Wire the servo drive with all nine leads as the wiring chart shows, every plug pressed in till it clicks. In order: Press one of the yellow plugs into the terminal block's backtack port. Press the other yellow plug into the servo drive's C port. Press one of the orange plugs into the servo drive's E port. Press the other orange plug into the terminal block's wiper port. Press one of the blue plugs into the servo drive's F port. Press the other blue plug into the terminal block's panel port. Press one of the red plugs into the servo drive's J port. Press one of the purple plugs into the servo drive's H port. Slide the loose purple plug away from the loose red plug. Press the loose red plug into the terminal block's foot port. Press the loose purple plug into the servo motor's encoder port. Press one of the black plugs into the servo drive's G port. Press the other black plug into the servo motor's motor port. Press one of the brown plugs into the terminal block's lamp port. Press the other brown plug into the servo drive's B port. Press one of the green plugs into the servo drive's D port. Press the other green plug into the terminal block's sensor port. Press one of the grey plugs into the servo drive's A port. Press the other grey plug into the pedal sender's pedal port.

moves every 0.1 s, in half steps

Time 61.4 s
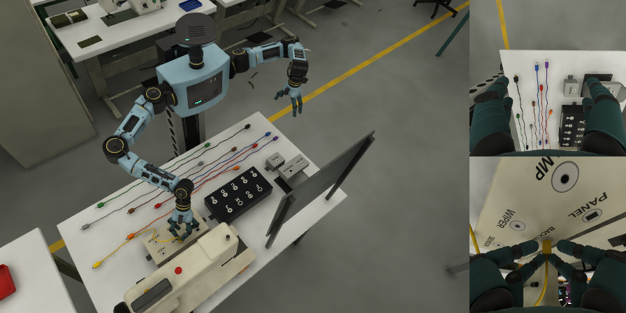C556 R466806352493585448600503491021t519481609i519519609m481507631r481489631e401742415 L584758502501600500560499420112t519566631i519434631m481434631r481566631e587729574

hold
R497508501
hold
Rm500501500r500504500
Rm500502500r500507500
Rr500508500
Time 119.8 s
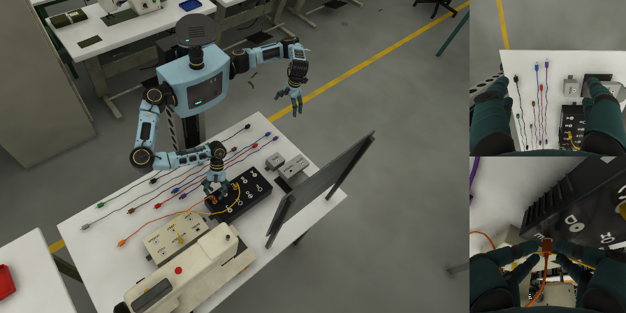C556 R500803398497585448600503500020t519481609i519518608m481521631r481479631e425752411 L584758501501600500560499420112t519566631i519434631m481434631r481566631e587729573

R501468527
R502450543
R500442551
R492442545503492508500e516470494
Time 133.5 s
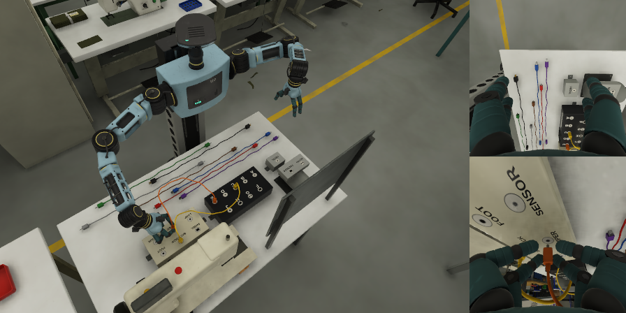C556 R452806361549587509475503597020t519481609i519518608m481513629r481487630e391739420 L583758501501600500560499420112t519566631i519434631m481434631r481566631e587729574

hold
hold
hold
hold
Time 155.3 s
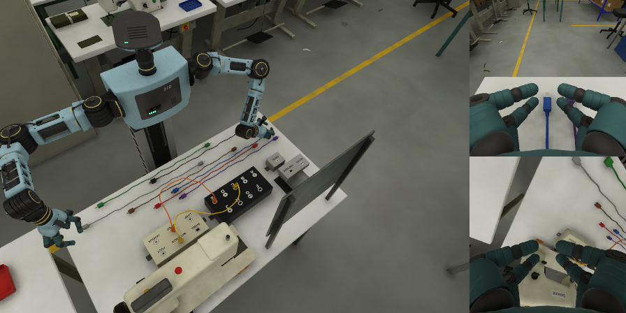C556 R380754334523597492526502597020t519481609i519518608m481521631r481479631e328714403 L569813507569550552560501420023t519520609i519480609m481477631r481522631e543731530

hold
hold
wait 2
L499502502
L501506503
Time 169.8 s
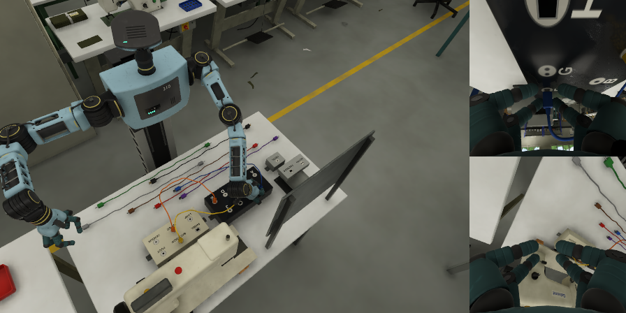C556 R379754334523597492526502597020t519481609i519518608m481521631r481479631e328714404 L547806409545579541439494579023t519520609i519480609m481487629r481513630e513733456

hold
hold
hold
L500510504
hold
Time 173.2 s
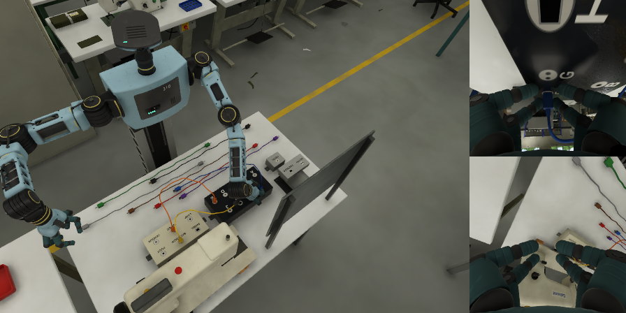C556 R380754334523597492526502597020t519481609i519518608m481521631r481479631e328714403 L547808409545579541439494579023t519520609i519481608m481487629r481514630e512734456

L500486504
L499486506
hold
L498494504
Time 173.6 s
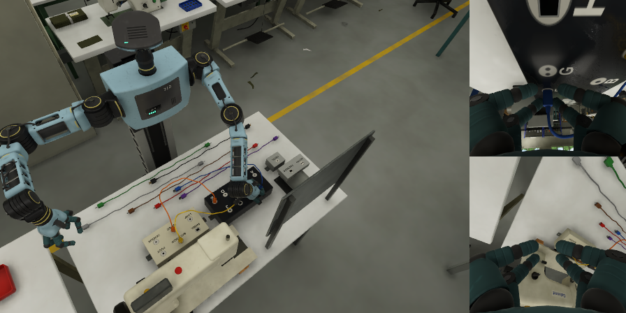C556 R380754334523597492526502597020t519481609i519518608m481521631r481479631e327714404 L547806409545579541439494579023t519520609i519480609m481488629r481513630e515732457

L498498504
hold
hold
Lm500494499r500505499
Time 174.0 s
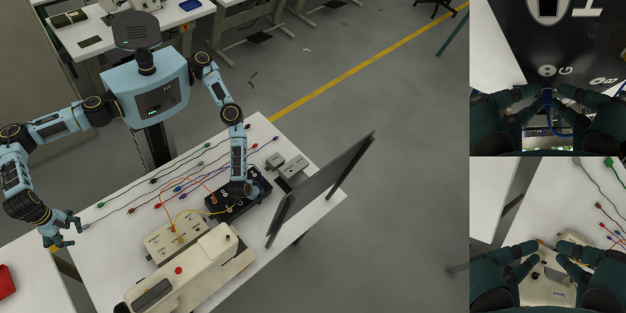C556 R380754334523597492526502597020t519481609i519518608m481521631r481479631e327714404 L547806409545579541439494579023t519520609i519480609m481490628r481510629e514732457

Lm500493498r500507498
Lm500493498r500507498
Lm500491499r500509499
Lm500493502r500507502
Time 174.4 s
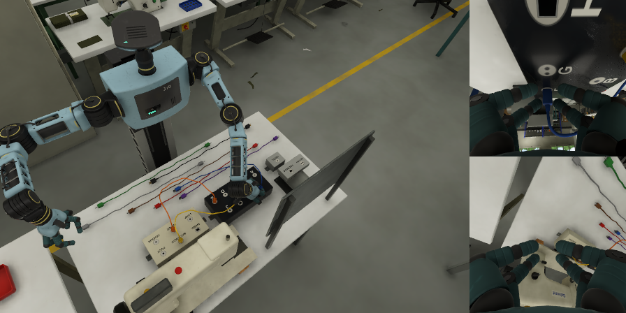C556 R380754334523597492526502597020t519481609i519518608m481521631r481479631e327714404 L547806409545579541439494579023t519520609i519480609m481482627r481518627e514732457

Lm500497503r500504503
Lm500501503r500500503
Lm500500503r500499502
Lm500500502
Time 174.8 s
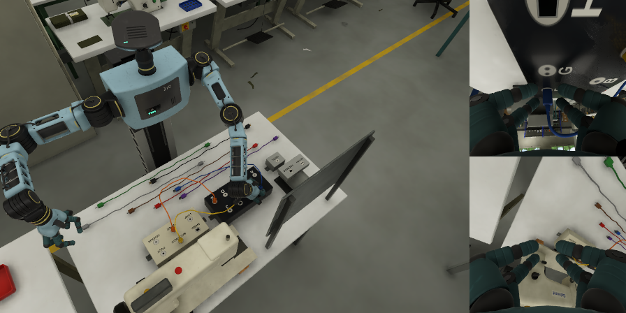C556 R380754334523597492526502597020t519481609i519518608m481521631r481479631e327714404 L547806409545579541439494579023t519520609i519480609m481479630r481521631e514732457

hold
hold
L493486497
L484472488
L472452480
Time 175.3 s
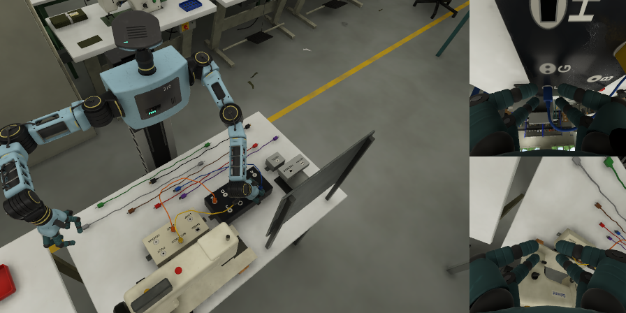C556 R380754334523597492526502597020t519481609i519518608m481521631r481479631e327714404 L546804407545579541439494579023t519520609i519480609m481479631r481521631e514732456

L464436479499500502500
L460414486493500510500
L458396496484500519500
L456390508478498527500
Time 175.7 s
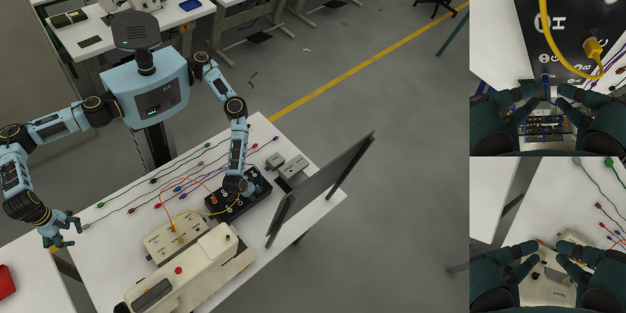C556 R380755334524597492526502597020t519481609i519518608m481521631r481479631e327714404 L539790404540584536440494580023t519520609i519480609m481479631r481521631e518723457

L451396519475498530500
L446424526476498533500
L440452529475498535500
L436474534475498535500
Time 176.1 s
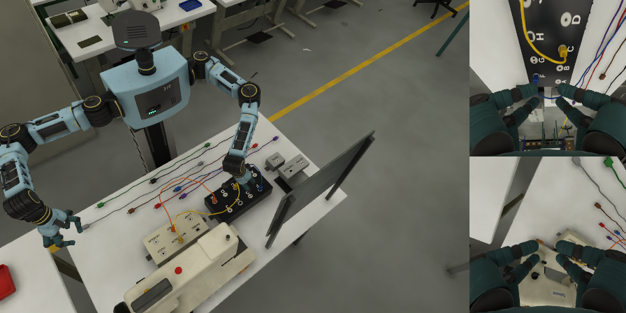C556 R380754334523597492526502597020t519481609i519518608m481521631r481479631e327714404 L531779407527593525441495580023t519520609i519480609m481479631r481521631e531714468

L431484538475498535500
L428488541475498535500
L425490542475498535500
L423492541475498535500
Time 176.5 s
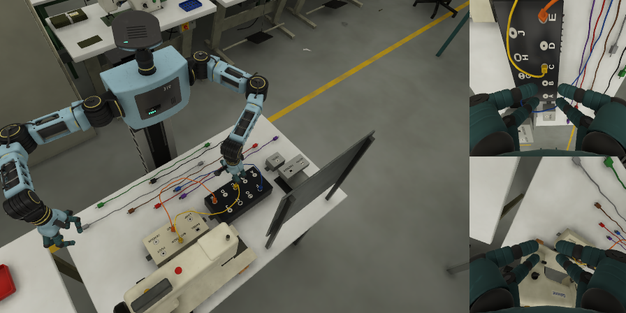C556 R380754334523597492526502597020t519481609i519518608m481521631r481479631e328714404 L517776413506599509441497581023t519520609i519480609m481479631r481521631e539715479

L423492541475498535500
L426494540474498536500
L427496539474498536500
L431496538475498535500
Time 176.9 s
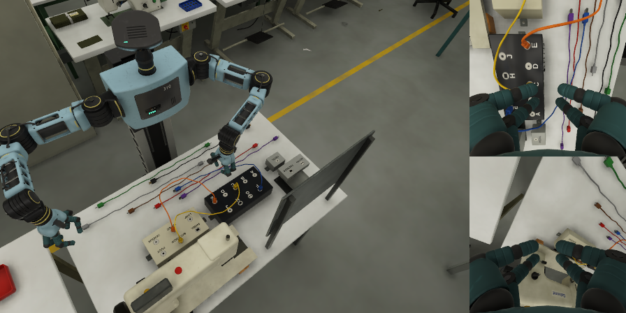C556 R380754334524597492526502597020t519481609i519518608m481521631r481479631e328714404 L504775419487599494441498581023t519520609i519480609m481479631r481521631e544718490

L432496537473498534500
L433502535473498534500
L434508533472498536500
L434518533474500536500
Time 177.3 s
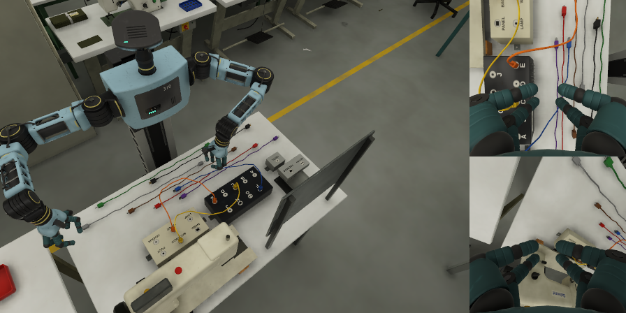C556 R380754334523597492526502597020t519481609i519518608m481521631r481479631e328714404 L493776424470593479441499581023t519520609i519480609m481479631r481521631e546722501

L436528534475500535500
L436538532475500535500
L436546528473498534500
L438556524473498534500
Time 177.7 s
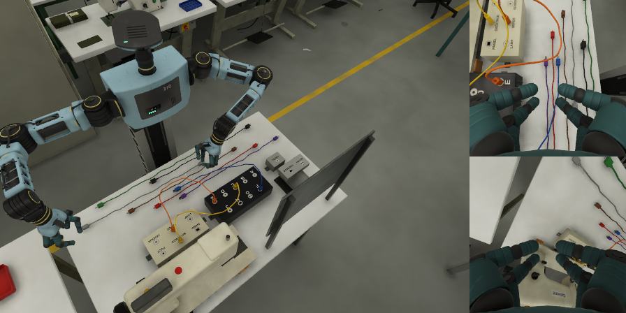C556 R380754334523597492526502597020t519481609i519518608m481521631r481479631e328714404 L482782428453582466441499581023t519520609i519480609m481479631r481521631e546728511

L440564520473498534500
L443570513473500534500
L446572506471500533500
L449578496475498530500
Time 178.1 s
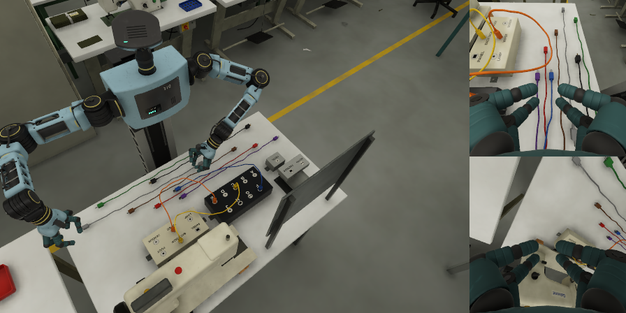C556 R380754334523597492526502597020t519481609i519518608m481521631r481479631e328714403 L472793429439566455441500581023t519520609i519480609m481479631r481521631e544736517

L449586487479498526500
L444594478482498520500e471570467
L438594471484498519500
L436580463487498514500
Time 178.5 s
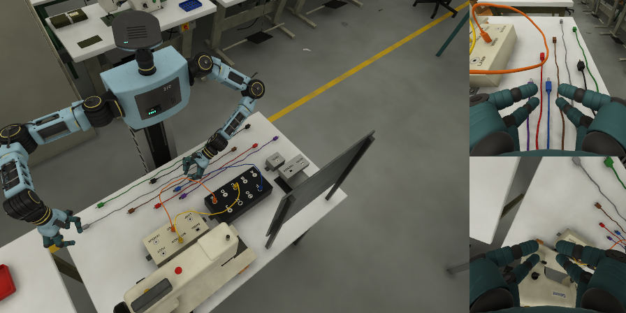C556 R380754334523597492526502597020t519481609i519518608m481521631r481479631e328714403 L462807424432553449441500581023t519520609i519480609m481479631r481521631e539747513

L437560460491498509500
L445540461
L455524468
L472514480
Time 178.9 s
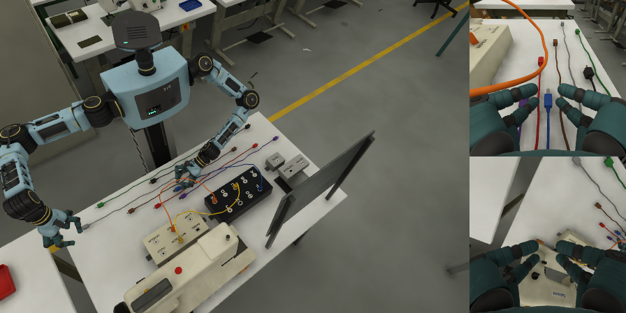C556 R380754334523597492526502597020t519481609i519518608m481521631r481479631e328714403 L453813418430549448440501580023t519520609i519480609m481479631r481521631e533756505

hold
hold
hold
hold
hold
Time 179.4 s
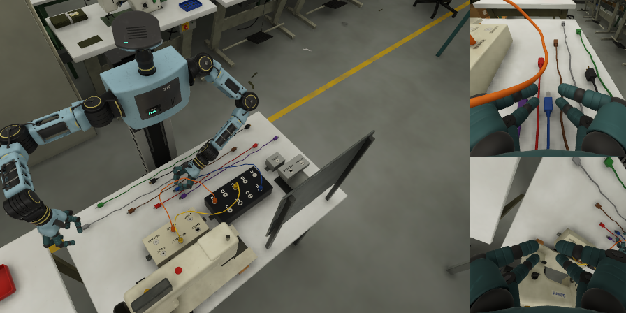C556 R380754334523597492526502597020t519481609i519518608m481521631r481479631e328714403 L452814417431549448440501580023t519520609i519480609m481479631r481521631e532757503

hold
hold
L500500500
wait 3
Lm500504500r500496500
hold
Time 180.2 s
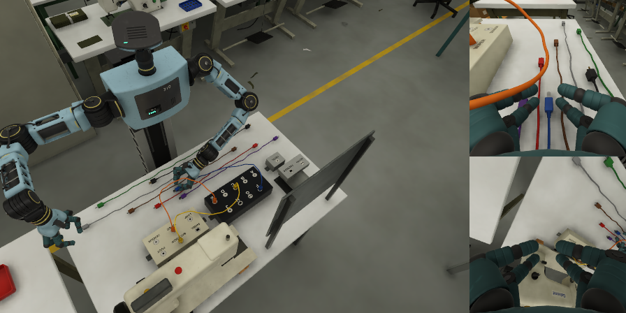C556 R380754334523597492526502597020t519481609i519518608m481521631r481479631e328714403 L452814417431549448440501580023t519520609i519480609m481479631r481520631e532757503

Lm500504500
hold
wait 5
L498500504
L498504504
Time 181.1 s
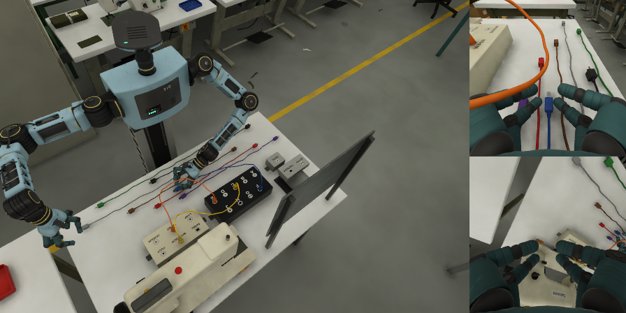C556 R380754334523597492526502597020t519481609i519518608m481521631r481479631e328714403 L452814417431549448440501580023t519520609i519480609m481483631r481517631e532757503

L497508505
L497512505
L498512504
L499512502
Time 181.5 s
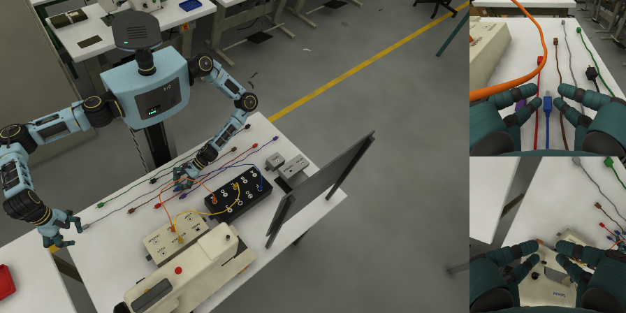C556 R380754334523597492526502597020t519481609i519518608m481521631r481479631e328714403 L452816417431549448440501580023t519520609i519480609m481483631r481517631e532758503

L499512502
L499512502
L498512504
L500512504
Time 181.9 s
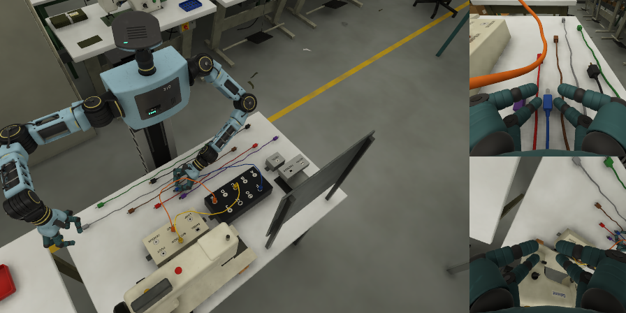C556 R380754334523597492526502597020t519481609i519518608m481521631r481479631e328714403 L452818417431549448440501580023t519520609i519480609m481483631r481517631e531759502

L500510504
L501512503
hold
L499506502
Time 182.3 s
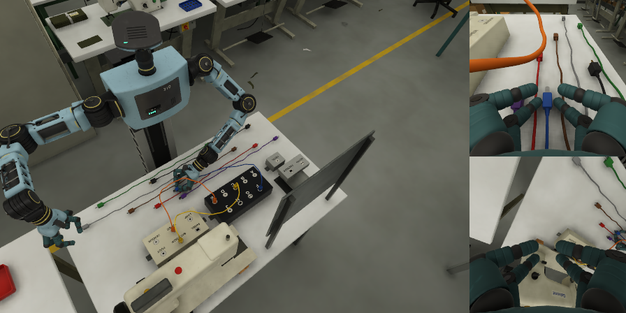C556 R380754334523597492526502597020t519481609i519518608m481521631r481479631e328714403 L452820417431549448440501580023t519520609i519480609m481483631r481517631e530760503

hold
L501498503
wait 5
L500500504
L502500505
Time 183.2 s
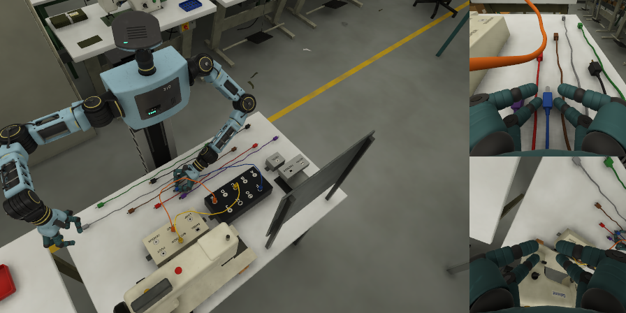C556 R380754334523597492526502597020t519481609i519518608m481521631r481479631e328714403 L452820417431549448440501580023t519520609i519480609m481484631r481517631e530760503

hold
L503500504
hold
hold
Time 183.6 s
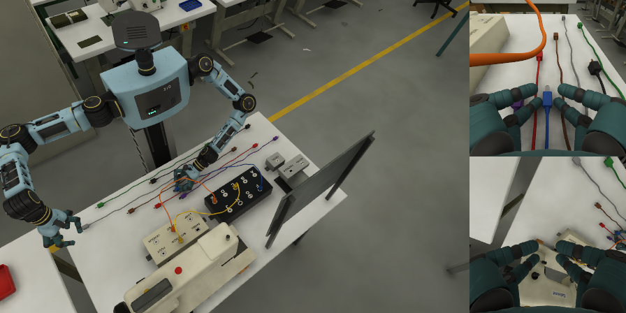C556 R380754334523597492526502597020t519481609i519518608m481521631r481479631e328714403 L452820417431549448440501580023t519520609i519480609m481483631r481517631e530760503

hold
Lm500508500r500492500
Lm500516494r500484494
Lm500516493r500484493
Lm500516493r500484493
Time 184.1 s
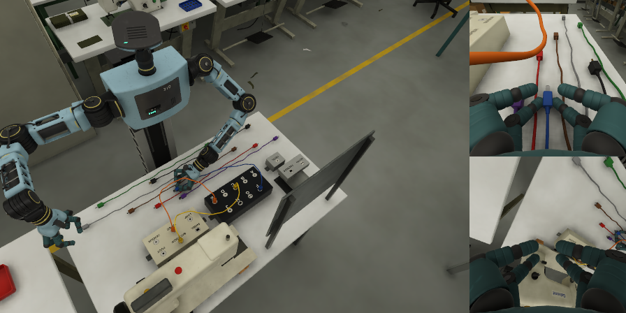C556 R380754334523597492526502597020t519481609i519518608m481521631r481479631e328714403 L452820417431549448440501580023t519520609i519480609m481487631r481514631e530760503

hold
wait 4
L508492511
L518482519
L529470531
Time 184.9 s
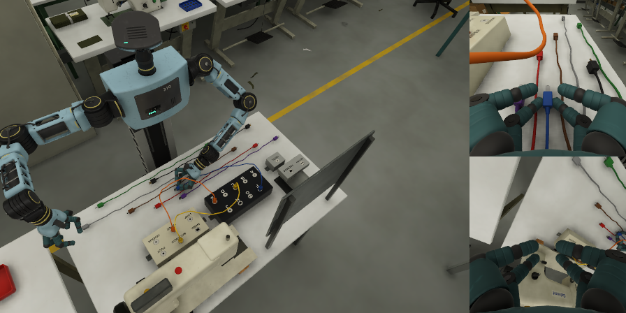C556 R380754334523597492526502597020t519481609i519518608m481521631r481479631e328714403 L454818419431550447440501580023t519520609i519480609m481487631r481513630e531759504

L539456540
L545442550
L545428554
L540420547501498503500
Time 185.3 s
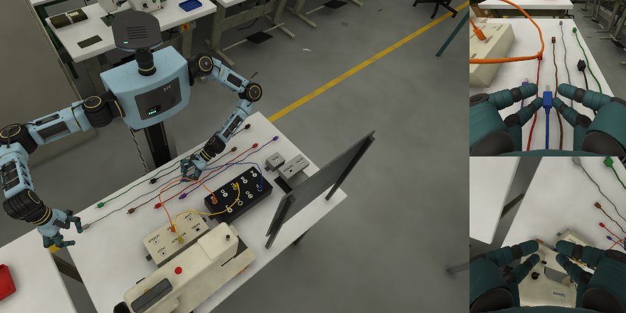C556 R380754334523597492526502597020t519481609i519518608m481521631r481479631e328714403 L461809427431550447440501580023t519520609i519480609m481487631r481513630e537752513

L530412536505494504500
L518404522511486510500
L511396510517478515500
L508390502522472519500
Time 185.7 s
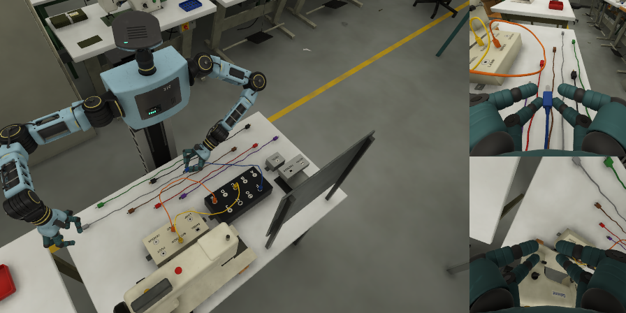C556 R380754334523597492526502597020t519481609i519518608m481521631r481479631e328714403 L465793430433550445433492574023t519520609i519480609m481487631r481513630e541743521

L509392495524470520500
L510408493525468523500
L511430492525468523500
L511450490525468523500
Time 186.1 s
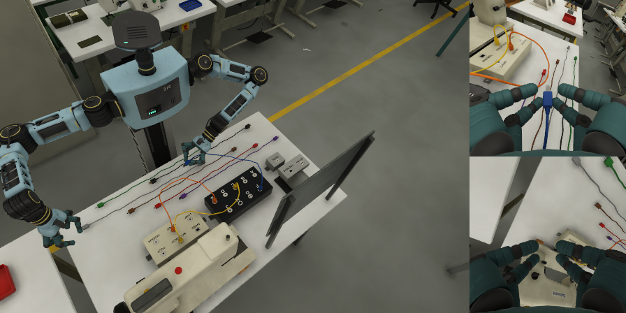C556 R380754334523597492526502597020t519481609i519518608m481521631r481479631e328714403 L466780429437551441424476560023t519520609i519480609m481487631r481513630e542738524

L511464485526468521500
L510470483524468520500
L509474480524468520500
L510476478524468520500
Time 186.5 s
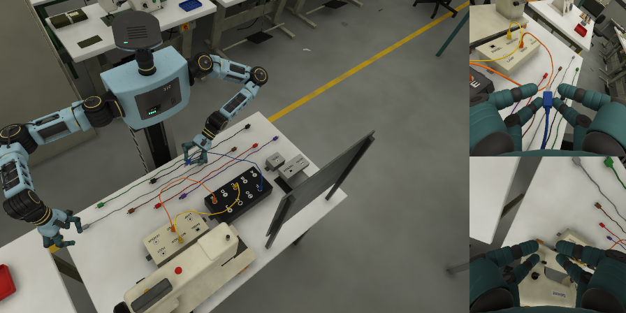C556 R380754334523597492526502597020t519481609i519518608m481521631r481479631e328714403 L468774425443553437418457538023t519520609i519480609m481487631r481513630e542739523

L511478476526466521500e500506476
L513480473526466521500
L512482470524468520500
L513486468524468520500
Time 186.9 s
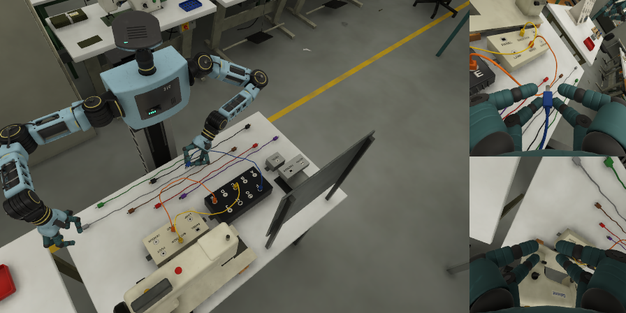C556 R380754334523597492526502597020t519481609i519518608m481521631r481479631e328714403 L470771420448556435419444516023t519520609i519480609m481487631r481513630e542740519

L511488468525468518500
L511490468526468519500
L513490468526468519500
L513492468526466521500
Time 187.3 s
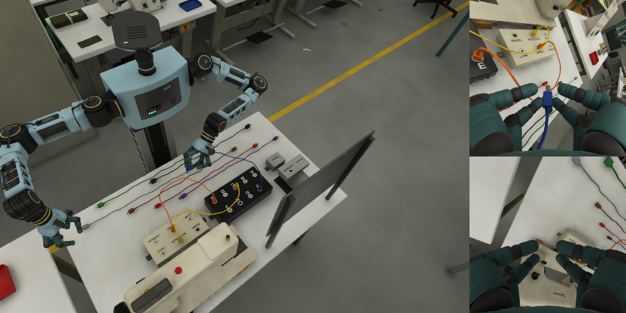C556 R380754334523597492526502597020t519481609i519518608m481521631r481479631e328714403 L472769414454561435425434492023t519520609i519480609m481487631r481513630e542743513

L513492468524466520500
L511496468524466520500
L511496468525468518500
L512498466525468518500
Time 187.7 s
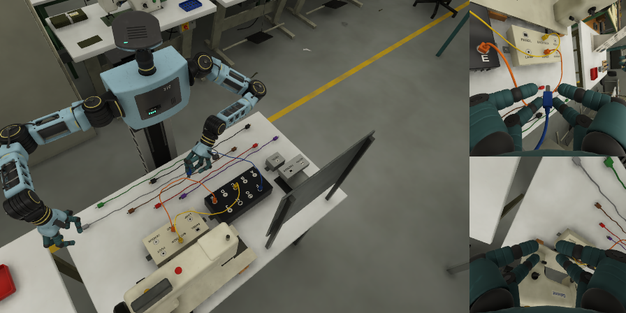C556 R380754334523597492526502597020t519481609i519518608m481521631r481479631e328714403 L475769408459565436437429469023t519520609i519480609m481487631r481513630e540745506

L512500466525468518500
L512502466526468521500
L512502466526468521500
L511502463524468520500
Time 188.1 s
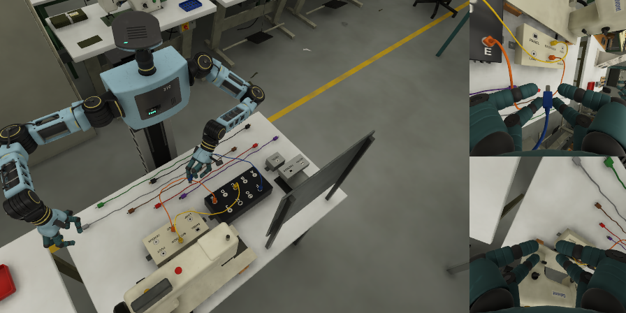C556 R380754334523597492526502597020t519481609i519518608m481521631r481479631e328714403 L476770401462570439453429448023t519520609i519480609m481487631r481513630e538746499

L511504463525468518500
L509506462525468518500
L510506460526466519500
L511506459525466518500
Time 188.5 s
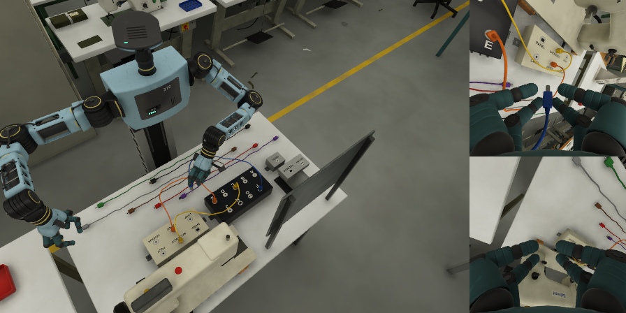C556 R380754334523597492526502597020t519481609i519518608m481521631r481479631e328714403 L478771394466575443472434430023t519520609i519480609m481487631r481513630e535747491

L511508459524466520500
L511508459524468520500
L510510460524468520500
L511510459524468520500
